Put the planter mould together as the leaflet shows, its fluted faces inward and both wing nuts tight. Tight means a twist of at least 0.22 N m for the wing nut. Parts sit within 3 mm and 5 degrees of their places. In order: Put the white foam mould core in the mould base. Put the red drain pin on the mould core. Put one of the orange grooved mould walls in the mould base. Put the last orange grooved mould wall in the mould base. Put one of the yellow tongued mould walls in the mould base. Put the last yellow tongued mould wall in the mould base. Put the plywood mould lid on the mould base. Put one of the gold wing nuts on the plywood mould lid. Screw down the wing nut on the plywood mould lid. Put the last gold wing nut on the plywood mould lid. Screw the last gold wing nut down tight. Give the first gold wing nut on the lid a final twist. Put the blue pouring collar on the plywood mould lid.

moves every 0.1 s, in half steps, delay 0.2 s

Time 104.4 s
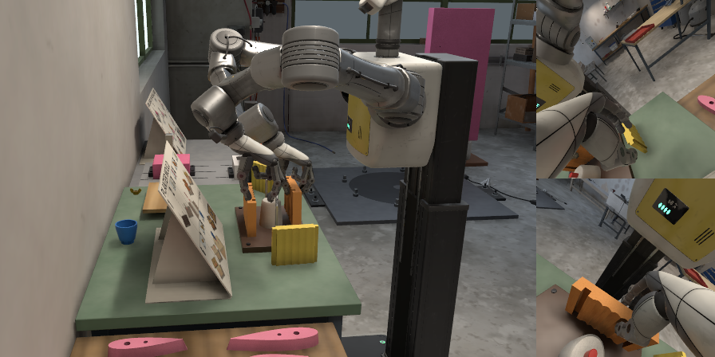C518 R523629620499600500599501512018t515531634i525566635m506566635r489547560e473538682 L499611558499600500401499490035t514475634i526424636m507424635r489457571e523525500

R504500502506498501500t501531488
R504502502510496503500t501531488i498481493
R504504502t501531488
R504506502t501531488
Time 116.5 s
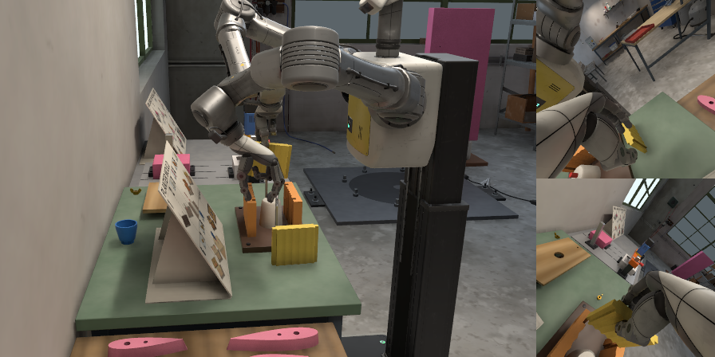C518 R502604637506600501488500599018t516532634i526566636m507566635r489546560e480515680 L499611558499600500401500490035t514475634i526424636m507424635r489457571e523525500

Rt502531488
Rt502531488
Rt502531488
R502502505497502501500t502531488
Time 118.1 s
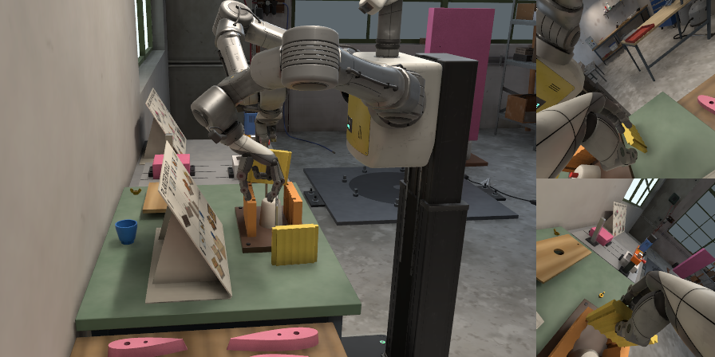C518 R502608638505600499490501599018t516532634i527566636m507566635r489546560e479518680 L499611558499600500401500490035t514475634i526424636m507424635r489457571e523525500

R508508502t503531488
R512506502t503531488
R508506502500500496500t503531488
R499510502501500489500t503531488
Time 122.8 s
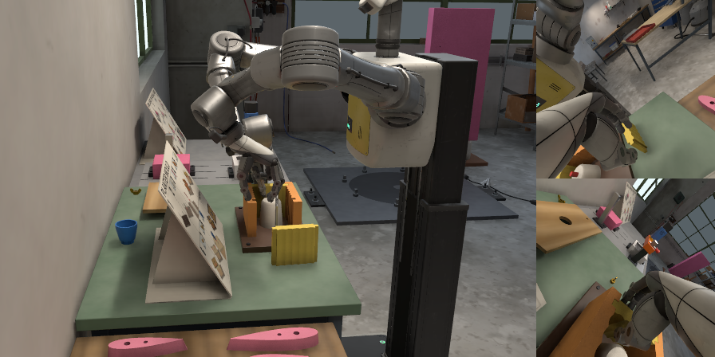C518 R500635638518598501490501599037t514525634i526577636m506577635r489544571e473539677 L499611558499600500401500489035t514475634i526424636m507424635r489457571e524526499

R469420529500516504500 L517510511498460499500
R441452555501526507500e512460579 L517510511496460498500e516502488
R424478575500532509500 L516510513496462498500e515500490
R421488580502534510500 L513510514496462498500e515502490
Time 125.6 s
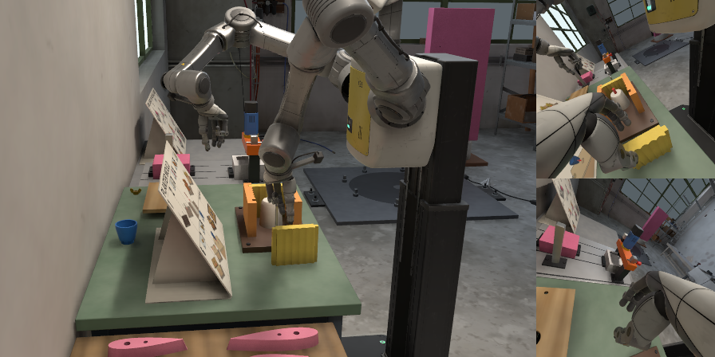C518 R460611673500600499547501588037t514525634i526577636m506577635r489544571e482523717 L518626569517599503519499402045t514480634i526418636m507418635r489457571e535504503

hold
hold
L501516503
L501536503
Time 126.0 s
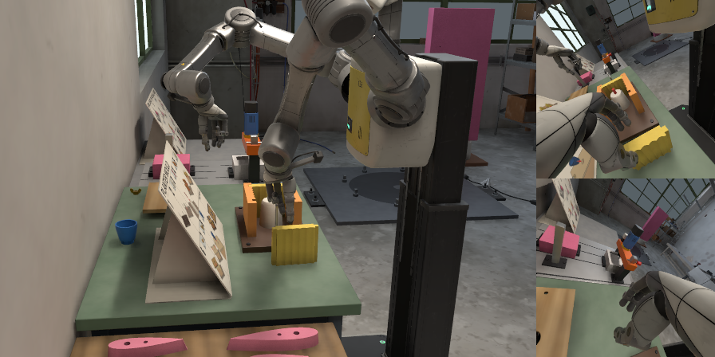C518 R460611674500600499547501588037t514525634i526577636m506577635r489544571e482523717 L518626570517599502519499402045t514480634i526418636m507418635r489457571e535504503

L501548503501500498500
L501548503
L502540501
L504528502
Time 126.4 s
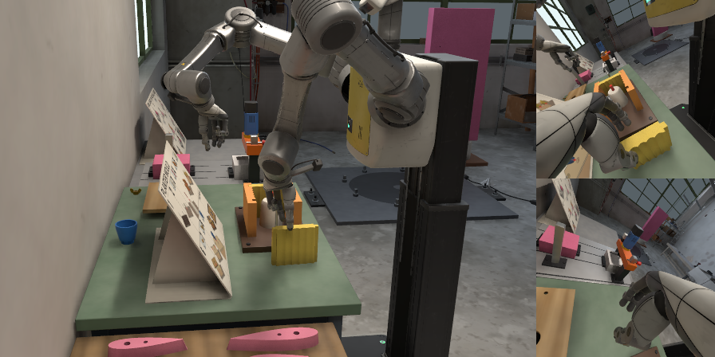C518 R460611674500600499547501588037t514525634i526577636m506577635r489544571e482523717 L517632570517598503519499402045t514480634i526418636m507418635r489457571e529509504

L504514502
hold
hold
hold
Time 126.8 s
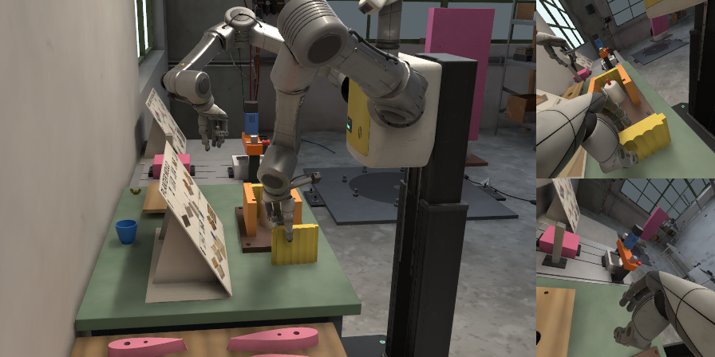C518 R460611674500600499547501588037t514525634i526577636m506577635r489544571e482523717 L517639570518598503519500402045t514480634i526418636m507418635r489457571e524514505

hold
hold
L501498498
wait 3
Lt501494500i500505500m500504500
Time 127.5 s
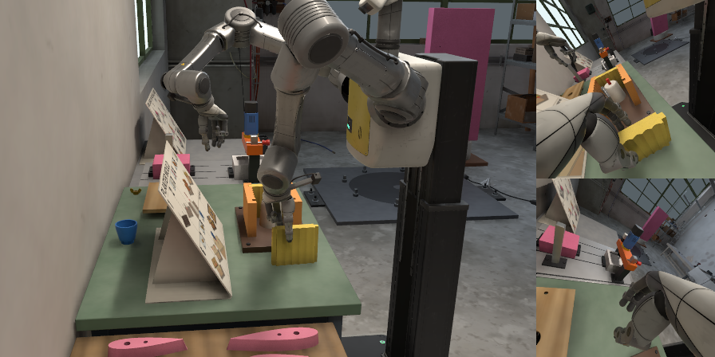C518 R460611674500600499547501588037t514525634i526577636m506577635r489544571e482523717 L517639570517598503519500402045t514480634i526418636m507418635r489457571e525514504

Lt501493500i500506500m500505500
Lt501494500i500506500m500505500
Lt501495500i500507500m500505500
Lt501496500i500506500m500505500
Lt501496500i500507500m500505500
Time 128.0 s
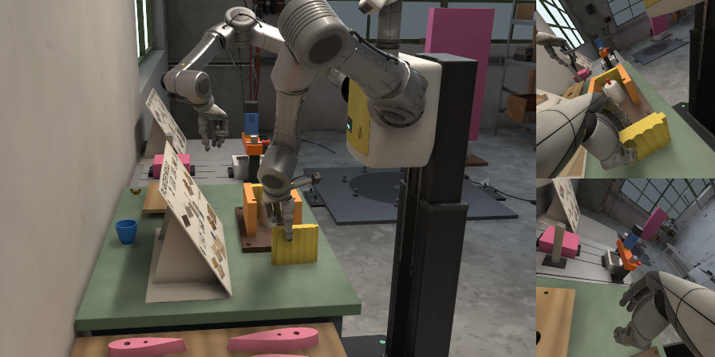C518 R460611674500600499547501588037t514525634i526577636m506577635r489544571e482523717 L517639570517598503519500402035t514474634i526423636m507422635r489457571e525514504

Lt501496500i499507500m500505500
Lt501496500i499507500m500505500
Lt500501500i500502499m500505500
Lm500505500
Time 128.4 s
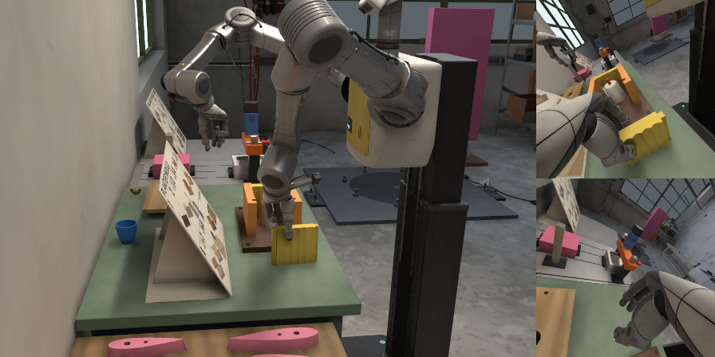C518 R460611674500600499547501588037t514525634i526577636m506577635r489544571e482523717 L517639570517598503519500402023t515470634i526431636m507429635r489457571e525514504

Lt501496499i500504499m500501500
Lt502482496i499509498m500504498r500499499
Lt503471491i497515496m499509495r500500497
Lt504465486i496519493m499515492r500500497
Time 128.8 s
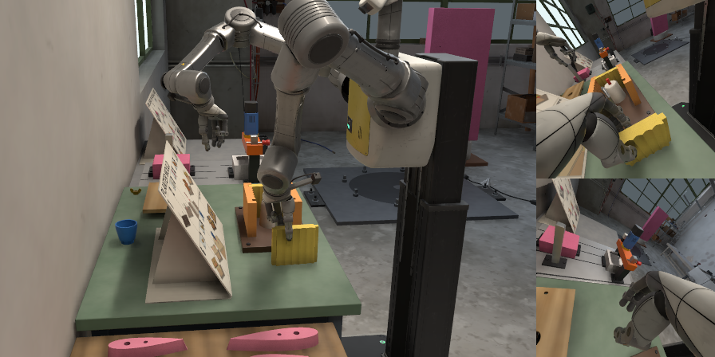C518 R460611674500600499547501588037t514525634i526577636m506577635r489544571e482523717 L517639570517598503519500402022t515471635i526434636m507434636r489457571e525514504

Lt504466487r500500497
L504486502t504466486i497520492m499515493r500500497
L504466502t504467486r500500497
L504438502t504467486r500499497
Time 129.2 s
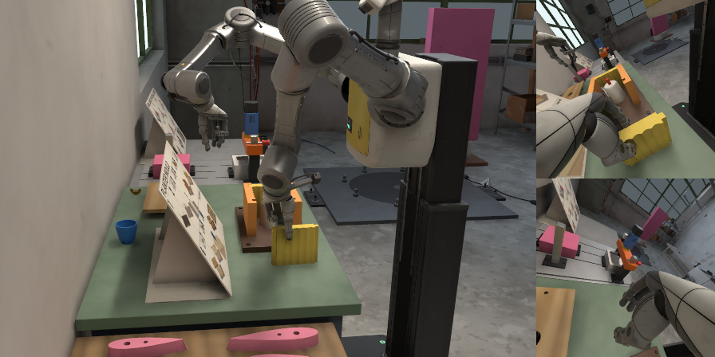C518 R460611674500600499547501588037t514525634i526577636m506577635r489544571e482523717 L517639570517598503519500402018t516468634i525434636m507433635r489457568e525514504

L504410500t504467486r500499497e567444486
L502392501500504500500t504467487r500499497e578434490
L501386503500508500500t503467487r500499497e583442490
L500394509500516500500t503467487e573468482
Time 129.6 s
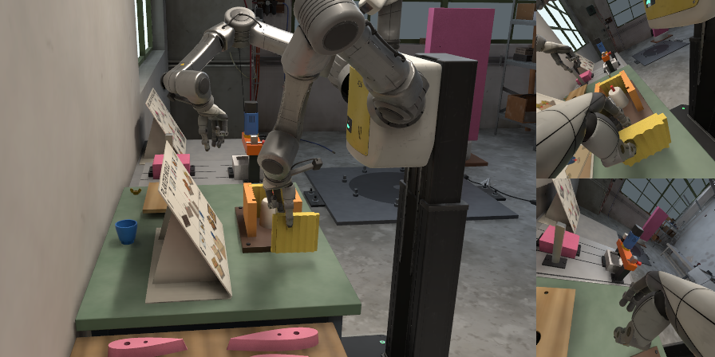C518 R460611674500600499547501588037t514525634i526577636m506577635r489544571e482523717 L517630570517598503519500402018t516468634i526434636m506434635r489456564e534506502

L500412513500528500500t503467487r500499499e548502474
L499434518500538500500t503467487r500499499e517528473
L498454517500542500500t503467487e492538477
L498466517500542500500t503467487e475532491
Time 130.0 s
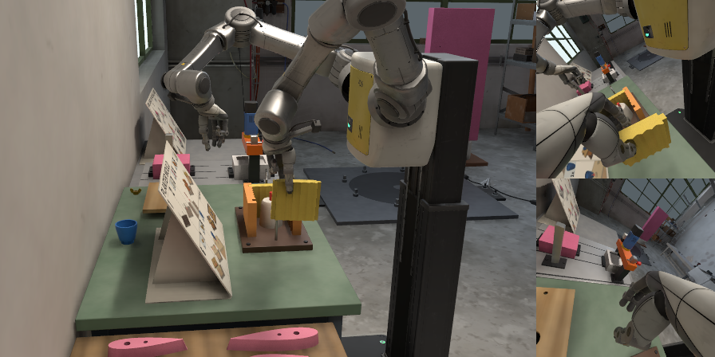C518 R460611674500600499547501588037t514525634i526577636m506577635r489544571e482523717 L517607571516599501508500400018t515468634i526434636m506434635r489455561e549497499

L499472518500542500500t503467487e462516507
L500476521500540500500t503467487e456504519
L502480522502540501500t503467487i496520492e452498526
L503484520502540501500t503467487e453498529
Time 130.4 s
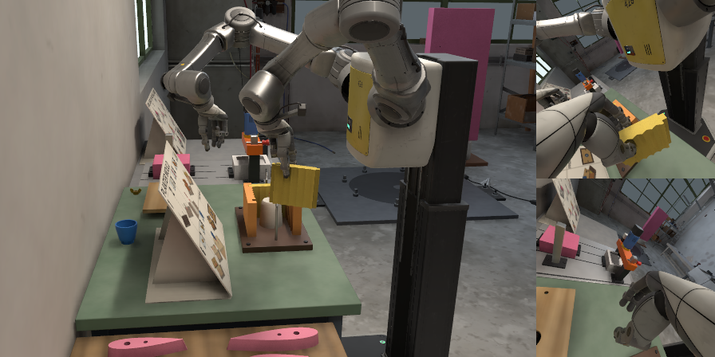C518 R460611673500600499547501588037t514525634i526577636m506577635r489544571e482523717 L517599574515599497482500402018t515468634i526434636m506434635r489454560e547503497

L502486517500542500500t503467487
L501488519500540500500t503467487
L500490521502540501500t503467487
L500490521502540501500t503467487e453500536
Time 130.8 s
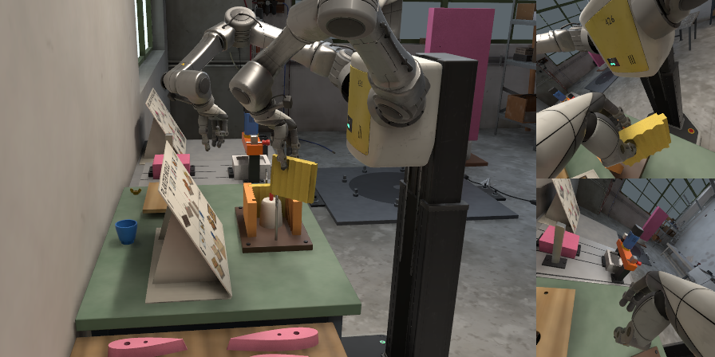C518 R460611674500600499547501588037t514525634i526577636m506577635r489544571e482523717 L516595578512599493451499413018t515468634i526434636m506434635r489454560e538502502

L501490519502540501500t503467487m500514494e456498540
L501492519500540500500t503467487e456498540
L501494519500540500500t503467487e457502538
L501494519502540501500t503467487e459502539
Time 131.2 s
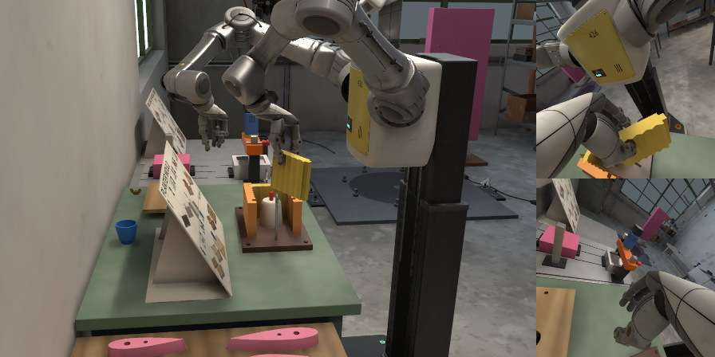C518 R460611674500600499547501588037t514525634i526577636m506577635r489544571e482523717 L516594581509599491428500430018t515468634i526434636m507434635r489454560e530501509

L500496516502540501500t503467487
L500496516502540501500t503467487
L502498517502540501500t503467487
L501498514500532500500t503467487i496521492
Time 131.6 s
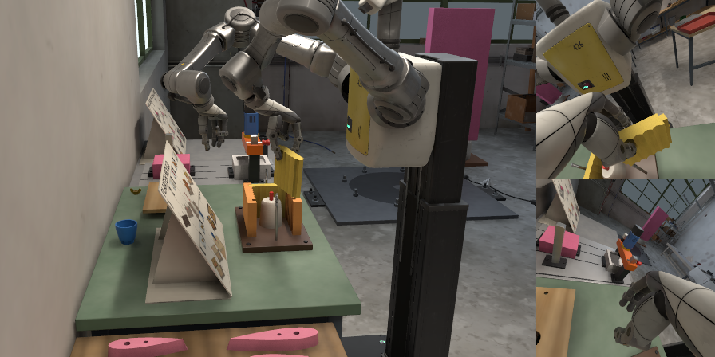C518 R460611674500600499547501588037t514525634i526577636m506577635r489544571e482523717 L515593585506599489413500450018t516468634i526434636m508433635r489454560e522501516

L501500507500518500500t503467487
Lt503467487
L503498499t503467487
Lt503467487
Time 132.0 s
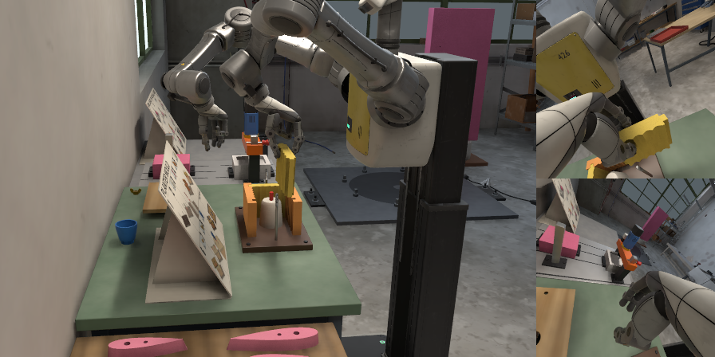C518 R460611674500600499547501588037t514525634i526577636m506577635r489544571e482523717 L515592588503599489403500474018t515468634i527435636m508433635r489454560e517502522

Lt503467487
L502498501499502502500t503467487e498496508
L501498507500516500500t503467487e487498520
L501498514502530501500t503467487
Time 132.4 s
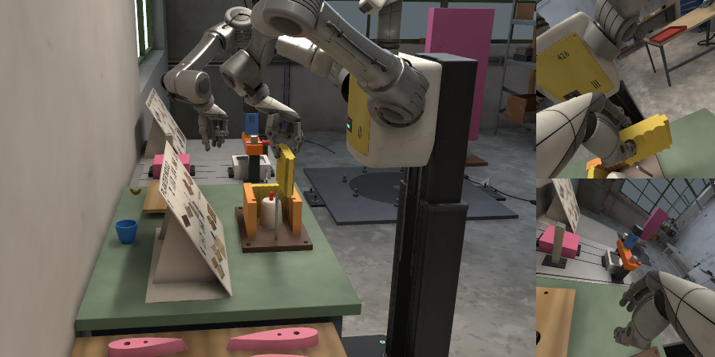C518 R460611674500600499547501588037t514525634i526577636m506577635r489544571e482523717 L515592588503599489403500474018t515468634i527435636m508433635r489454560e517502522

L501498519502538501500t504467487
L502500517502540501500t504467487e471504541
L500500516500542500500t504467487e473502542
L500498516500542500500t504467487e474504540
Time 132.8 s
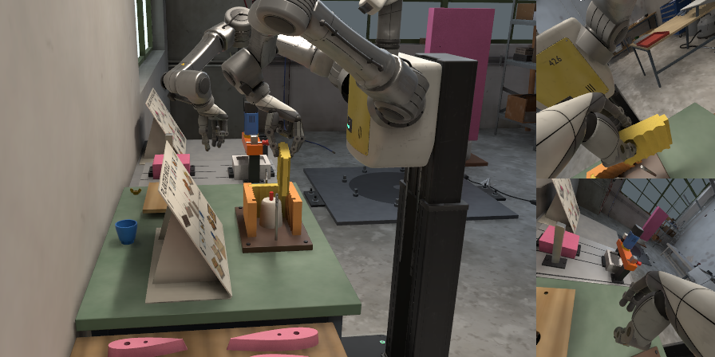C518 R460611674500600499547501588037t514525634i526577636m506577635r489544571e482523717 L514592590501599489400500491018t515468634i527435636m508433635r489454560e513502527

L502498517502540501500t504467487e477506540
L503500515502540501500t504467487i495521491e478504536
L503502515501540498500t504467487e478506536
L501500514501540498500t504467487e480506537
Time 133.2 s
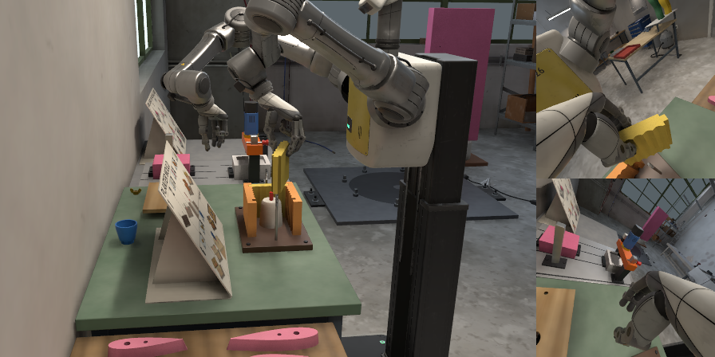C518 R460611674500600499547501588037t514525634i526577636m506577635r489544571e482523717 L514592594498600491402500521018t515468634i527435636m508433635r489454560e509502535

L500500516502540501500t504467487e483506536
L502500517502540501500t504467487e484506534
L503502515502540501500t504467487e484508534
L501502514500542500500t504467487e485508533
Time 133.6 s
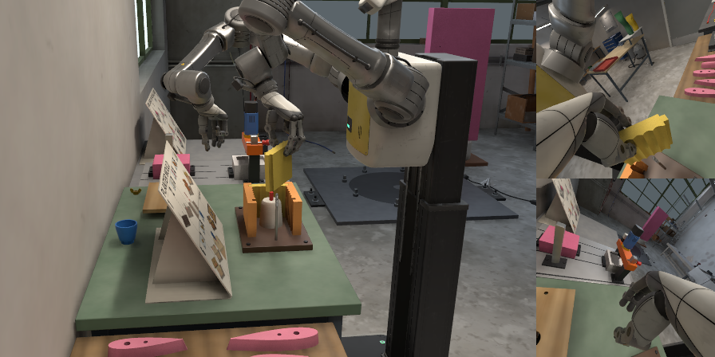C518 R460611674500600499547501588037t514525634i526577636m506577635r489544571e482523717 L514593597496600492412500548018t515468634i527435636m508433635r489454560e505502543

L500502516501542498500t505467487e487508534
L500502516501540498500t505467487e488508530
L499502515503540499500t505467487e488508527
L501504514502540501500t505467487e488508527
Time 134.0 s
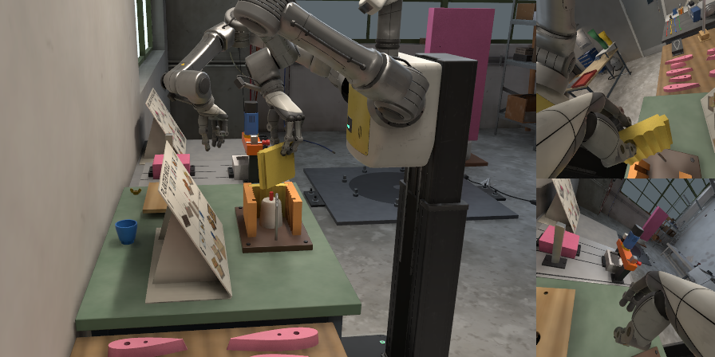C518 R460611674500600499547501588037t514525634i526577636m506577635r489544571e482523717 L513593600494600494427500569018t515468634i528435636m508433635r489454560e502503550

L501506514500540500500t505467487e488510527
L501508514500540500500t505467487e489512526
L500508516501540498500t505467487e489514524
L500512516501540498500t505467487e488516523
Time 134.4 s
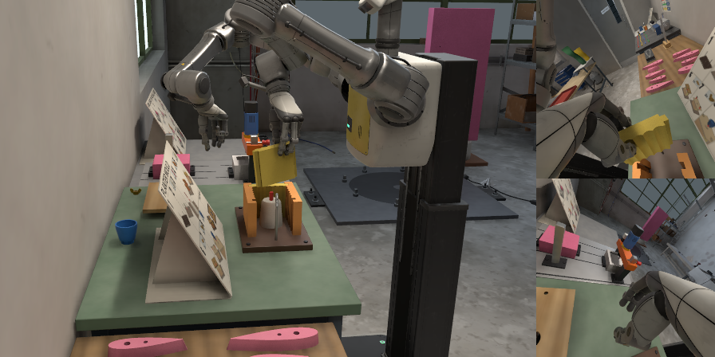C518 R460611674500600499547501588037t514525634i526577636m506577635r489544571e482523717 L513595604494600497453500588018t515468634i528435636m508433635r489454560e500505556

L500524513501538498500e485524524
L501536512500532500500
L502542505502518501500
L501540503502506501500
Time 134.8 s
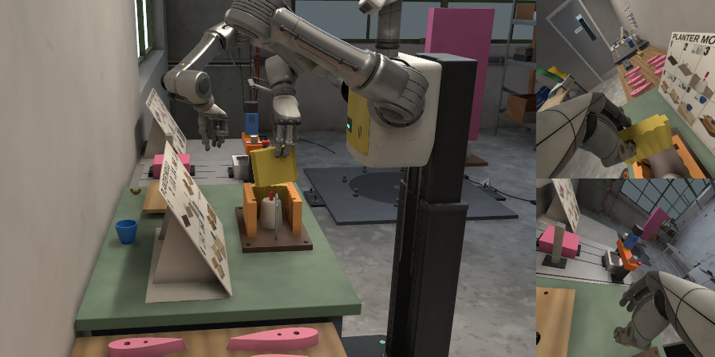C518 R460611674500600499547501588037t514525634i526577636m506577635r489544571e482523717 L512597607495600499476500597018t515468634i528435636m508433635r489454560e498508561

L503524499
R504498497 L504508497
hold
hold
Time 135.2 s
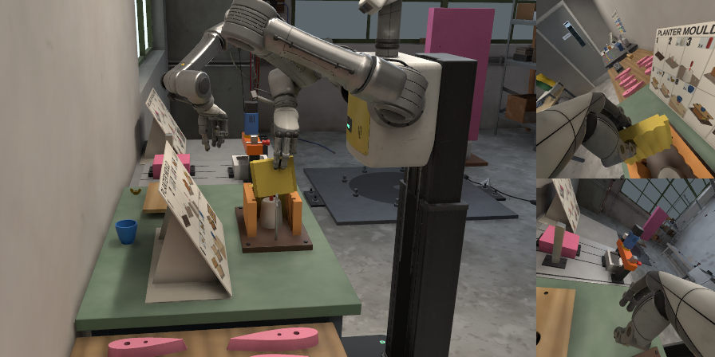C518 R460611674500600499547501588037t514525634i526577636m506577635r489544571e482523717 L512606609495600499487500599018t515468634i528435636m508433635r489454560e494514565

hold
Li494522491m498514494
hold
L502500496
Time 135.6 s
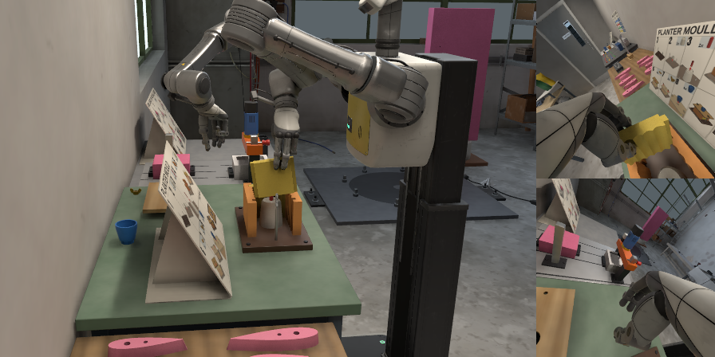C518 R460611674500600499547501588037t514525634i526577636m506577635r489544571e482523717 L512606609495600500487500599018t515468634i528435636m508433635r489454560e494514564

hold
hold
hold
L505498496497500505500
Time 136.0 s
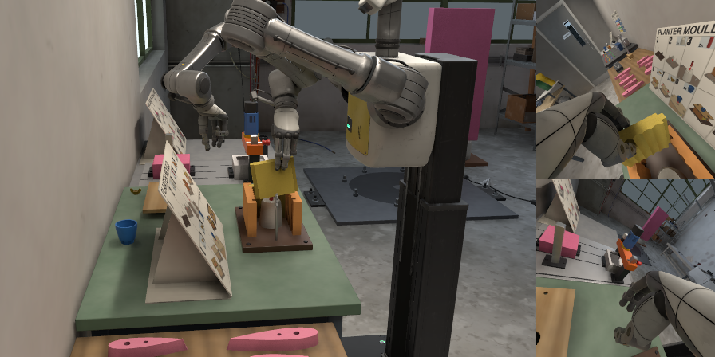C518 R460611674500600499547501588037t514525634i526577636m506577635r489544571e482523717 L512606609495600500487500599018t515468634i524434636m507434635r489454560e494514564

L504498493494502511500
L504500493
L504504497496500503500
Lt505468488i498523490
Lt505468488
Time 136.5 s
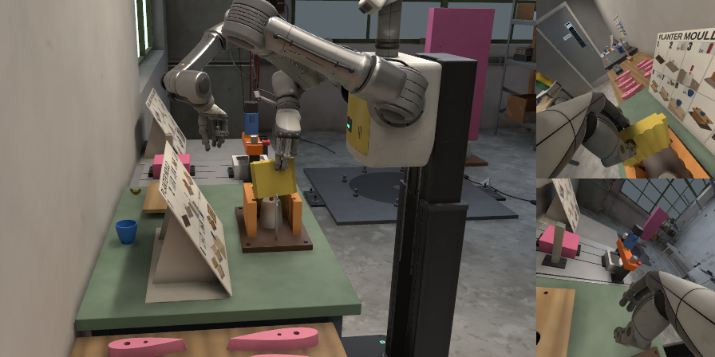C518 R460611674500600499547501588037t514525634i526577636m506577635r489544571e482523717 L512606608491600497488501599018t515468634i524434636m507434635r489454560e495513566

Lt505467487
Lt505467487
L504498497502498501500
L504496497504492497500
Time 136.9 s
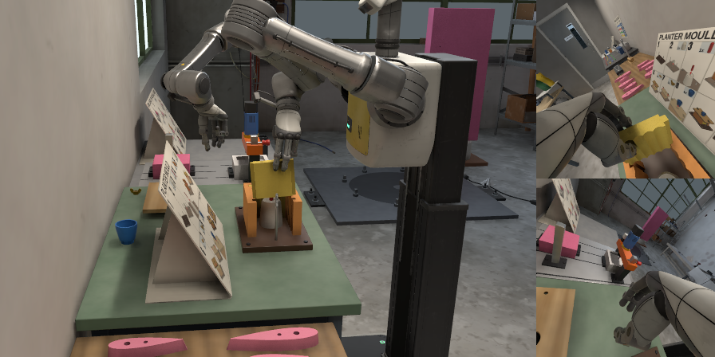C518 R460611674500600499547501588037t514525634i526577636m506577635r489544571e482523717 L512606608491600496488503599018t515469635i528436636m507434635r489454560e494514567

L504496497506486497500
L504498497
L504500497
hold
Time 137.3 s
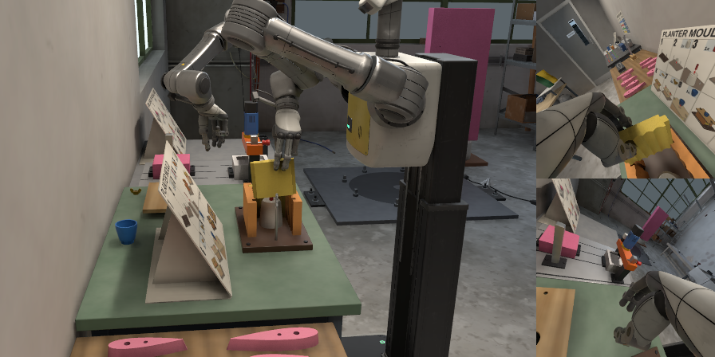C518 R460611674500600499547501588037t514525634i526577636m506577635r489544571e482523717 L512606608492600498483501598018t515469635i528436636m507434635r489454560e494514565

L503500499
hold
hold
L501500498501496498500
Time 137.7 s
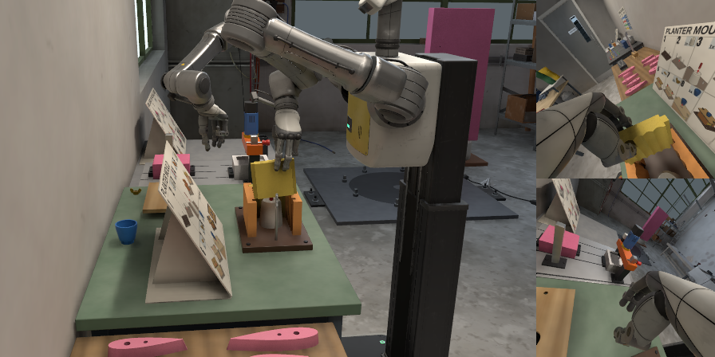C518 R460611674500600499547501588037t514525634i526577636m506577635r489544571e482523717 L513606608492600499481500598018t515469635i528436636m507434635r489454560e494514564

L501502498502494496500
L501504498
L502506496
L501510498
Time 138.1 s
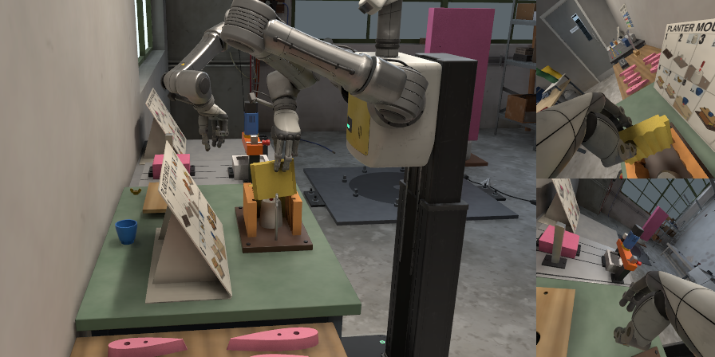C518 R460611674500600499547501588037t514525634i526577636m506577635r489544571e482523717 L512607608494600499479500598018t515469635i528436636m507434635r489454560e494515563

L501512498
L496508498
L493504496499500502500
L497506496499500506500i493522490m499513495
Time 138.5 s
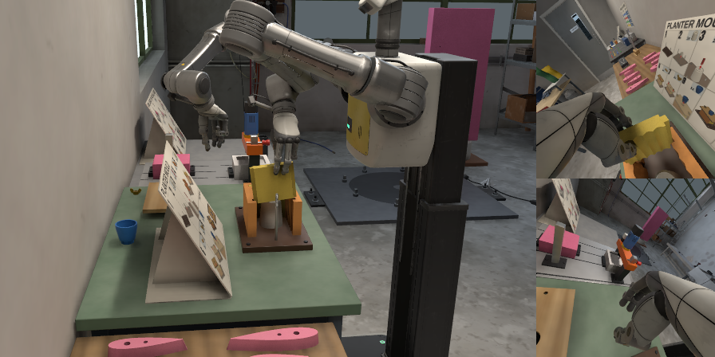C518 R460611674500600499547501588037t514525634i526577636m506577635r489544571e482523717 L512609608494600499479500598018t515469635i528436636m507434635r489454560e493517563

L507512499499500511500e499500515
L513514500500500513500
L518514501500500513500
L520522501499500511500
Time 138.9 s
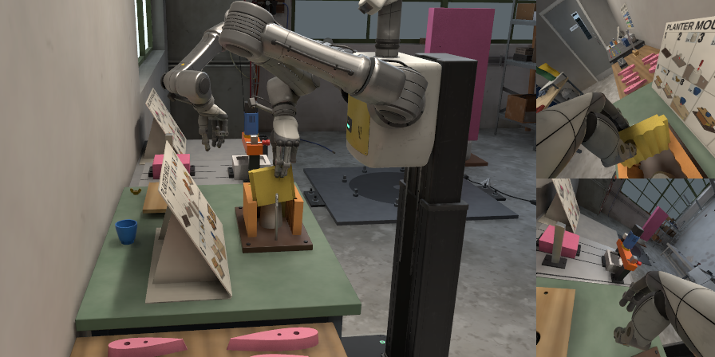C518 R460611674500600499547501588037t514525634i526577636m506577635r489544571e482523717 L511611607490600499479499598018t515469634i521435636m507434635r489454560e493517565

L521528500498500508500t504465486i502518493m499514493
L518526501t504465486
Lt504467487
Lt503469487m499513494
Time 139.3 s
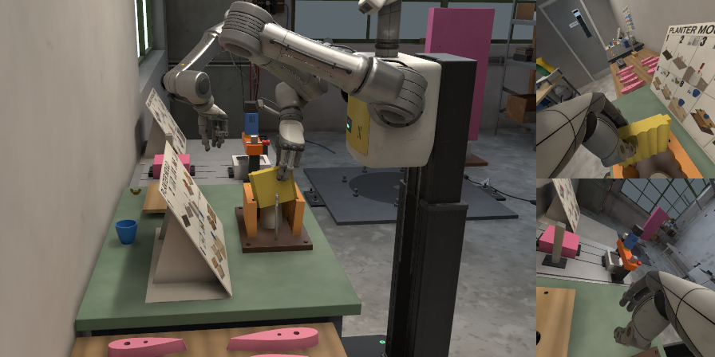C518 R460611674500600499547501588037t514525634i526577636m506577635r489544571e482523717 L513614608481598497479499598014t516466634i523437635m507435634r489454560e493517570

L510510498501500498500t503469487
L510508498t504468487i498517494
L510496498t504468487
L510480498t504468487
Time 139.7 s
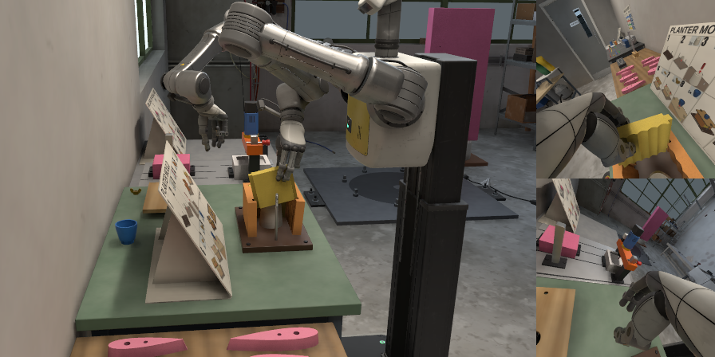C518 R460611674500600499547501588037t514525634i526577636m506577635r489544571e482523717 L513614608481598497478498598015t516467634i524436635m508434635r489454560e493518571

L507468499t504468487
L503462499501500498500t504467487m498515493
L495466497500502487500t504467487
L488474496501504478500t504467487
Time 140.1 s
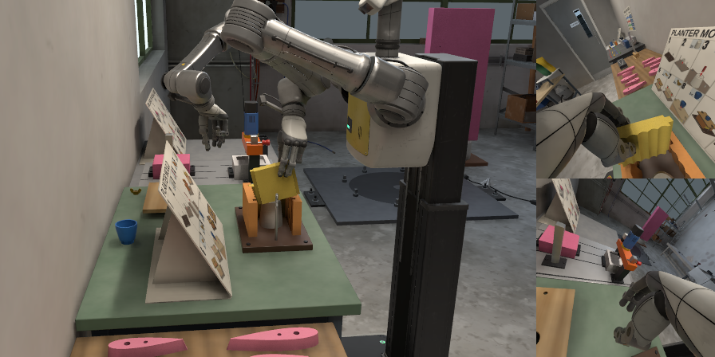C518 R461611674500600499547501588037t514525634i526577636m506577635r489544571e482523717 L514609608482598498479498598017t516467634i525435636m508433635r489454560e494515570

L490486497502504483500t504467487
L496494498501502494500t504466486
Lt504466486
L504498500t504466486
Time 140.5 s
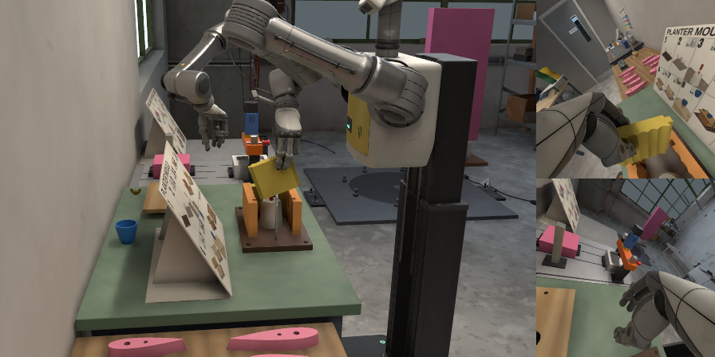C518 R460611674500600499547501588037t514525634i526577636m506577635r489544571e482523717 L513605607493600499481500598018t515468634i525435636m507433635r489454560e495513564

Lt504466486
Lt504466486
Lt504466486
L503500499t504466486
L503500499t504466486
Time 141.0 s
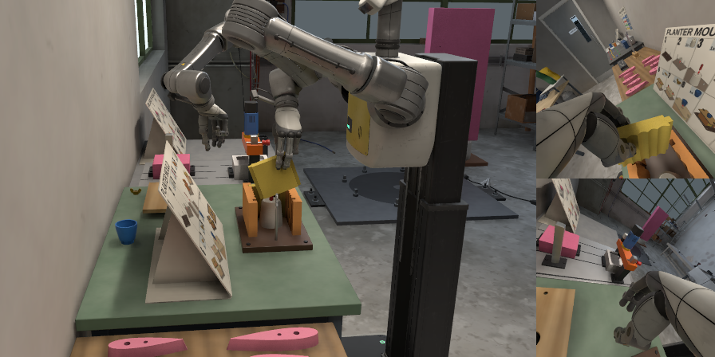C518 R460611674500600499547501588037t514525634i526577636m506577635r489544571e482523717 L513605608493600499481500598018t515468634i525435636m507433635r489454560e495513564

Lt504466486
Lt504466486
Lt504466486
L505502498498500508500t504466486
L509506500494500520500t504466486e503488538
L512508502489500528500t504466486
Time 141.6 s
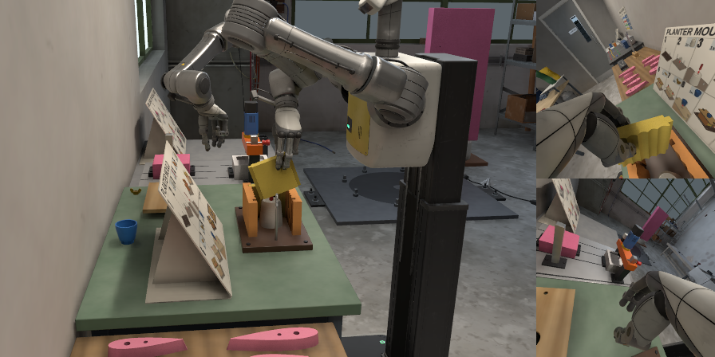C518 R460611674500600499547501588037t514525634i526577636m506577635r489544571e482523717 L513605608492600499481500598018t515468634i525435636m507433635r489454560e495513564

L514508503489500533500t504466486
L512510502491500525500t504466486
L506510501496500512500t504466486
L503508499t504466486i498519492
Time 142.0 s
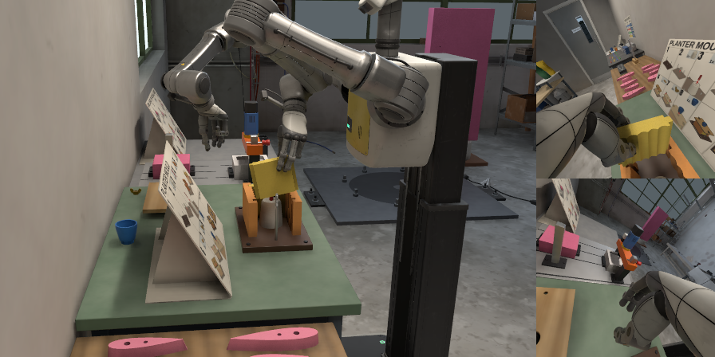C518 R460611674500600499547501588037t514525634i526577636m506577635r489544571e482523717 L514607608475597493480502598018t515468634i525435636m507433635r489454560e496511575

L502504496t504466486
Lt504466486
Lt504466486
Lt504466486
